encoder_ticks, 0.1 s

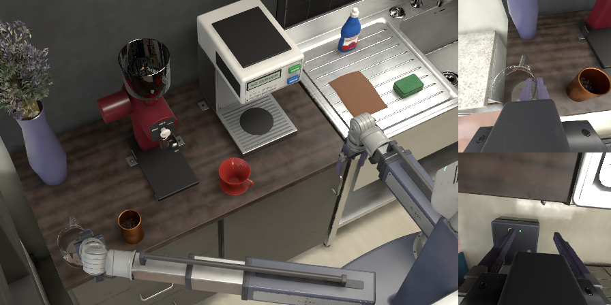R joints 0 2 12 0 -90 0, 464 -170 52, 0 0 -100, 0 -100 0, 80. L joints 55 126 122 43 -67 -67, 599 692 129, 74 -4 -68, -5 -100 0, 9. Torso joints 601. Camera -374 741 1856, 49 -27 -83, -47 -88 1
2048,2,12,2048,1024,2048,80,2671,126,122,2534,1289,1289,9,601

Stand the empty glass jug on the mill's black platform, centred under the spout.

2048,2,12,2048,1024,2048,80,2666,125,122,2533,1297,1292,0,600
